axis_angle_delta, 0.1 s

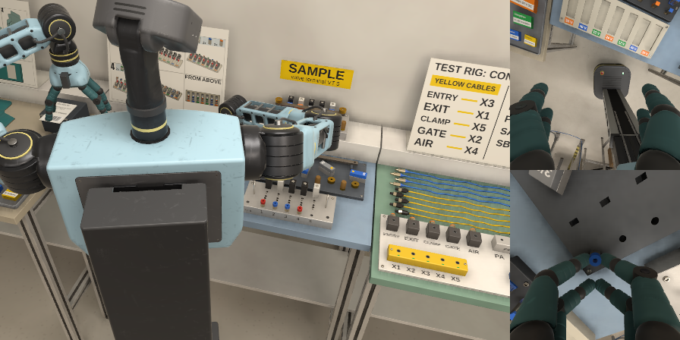R 498 -184 20, 0 0 -100, -76 -65 0, 9, tips 19 -12 131, 19 13 132, -19 7 129, -19 -7 129. L 362 204 341, 0 0 -100, 0 -100 0, 112, tips 19 66 131, 19 -66 131, -19 -66 131, -19 66 131. Base. Camera -620 -89 992, 75 -11 -66, -11 -99 4

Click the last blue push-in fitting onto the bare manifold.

right position: 0.0 0.0 0.2; gripper: 0.0; thumb: 0.0 0.6 -0.2; index: 0.0 -1.0 -0.3; middle: 0.0 -0.2 -0.1; ring: 0.0 0.2 -0.1
left position: 0.0 0.0 0.0
